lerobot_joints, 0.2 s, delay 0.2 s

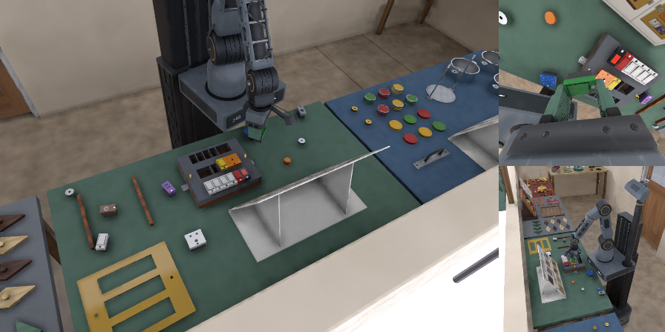R joints 17 2 144 1 35 -47, 316 -76 179, 0 1 -100, 48 -88 -1, 44. Torso joints 568. Base. Camera 837 -615 919, -45 44 -78, 65 76 6
{"j1.pos": 17.2, "j2.pos": 2.0, "j3.pos": 143.5, "j4.pos": 1.4, "j5.pos": 34.5, "j6.pos": -46.9, "grip.pos": 47, "t1.pos": 568.3, "forward.pos": 0.0, "left.pos": 0.0, "turn_left.pos": 0.0}

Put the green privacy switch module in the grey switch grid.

{"j1.pos": 38.6, "j2.pos": 7.3, "j3.pos": 140.3, "j4.pos": -0.1, "j5.pos": 32.5, "j6.pos": -102.4, "grip.pos": 38, "t1.pos": 568.3, "forward.pos": 0.1, "left.pos": 0.0, "turn_left.pos": 0.0}
